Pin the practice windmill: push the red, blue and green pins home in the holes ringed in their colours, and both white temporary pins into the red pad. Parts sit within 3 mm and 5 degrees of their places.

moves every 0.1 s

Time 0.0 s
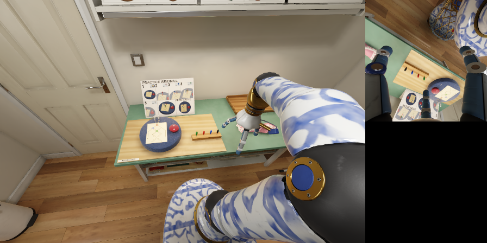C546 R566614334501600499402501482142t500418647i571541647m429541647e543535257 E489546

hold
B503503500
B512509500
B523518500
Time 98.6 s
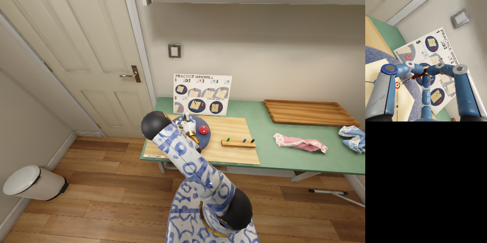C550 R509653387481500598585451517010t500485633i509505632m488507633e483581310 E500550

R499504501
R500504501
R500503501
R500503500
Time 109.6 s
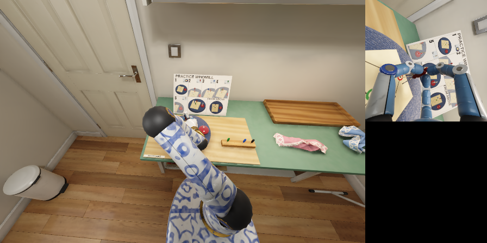C550 R509655388470522593572442537010t500485633i509505632m488508633e487573307 E500550

R501499499495496495500
R500500498494496495500
R500500497494496495500
R500500497494496495500
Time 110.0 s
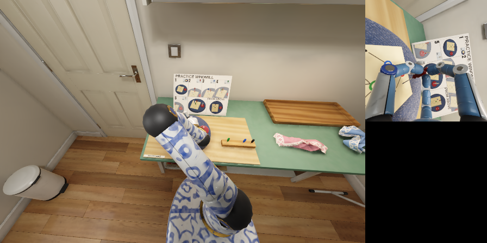C550 R509656387466534588565440547011t500485633i510505632m488508633e489569305 E500550

R499500496494495494500i499500500
R500500495494495494500
R500501494493496494500
R500501494493496494500
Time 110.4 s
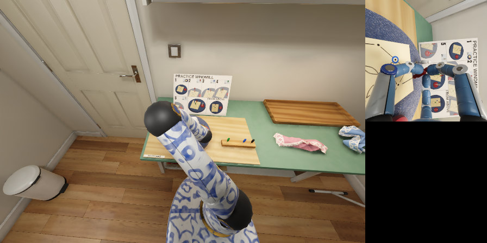C550 R509656385464543583557440556010t500485633i509505632m488508633e491563302 E500550

R499501494493495494500e504490492
R499501494493495494500i501500500
R499501493493495494500
R500501493493495494500
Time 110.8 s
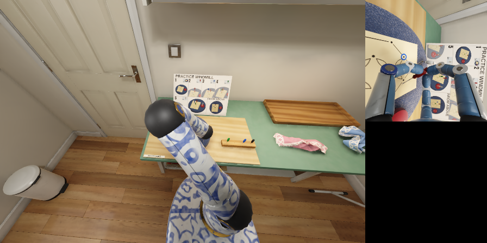C550 R509657382463555574546441567011t500485633i509505632m488508633e493559299 E500550

R499501494494496494500
R498502494494496494500
R498502492493495494500i499500500
R499502492493495494500
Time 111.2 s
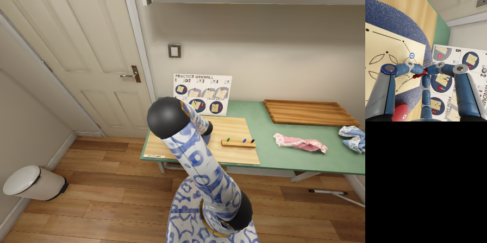C550 R508658378463565566536444575011t500485633i510505632m488508633e497555296 E500550

R499502492493495494500
R499502492492495494500
R499502493493495494500e505494494
R498502493493495494500i501500500e503495494
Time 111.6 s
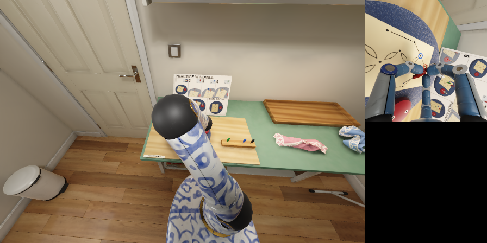C550 R507659375465575556525450583010t500485633i509505632m488508633e499552293 E500550

R498503493493496494500
R498502493493495494500
R498502493493495494500
R498502492493495494500
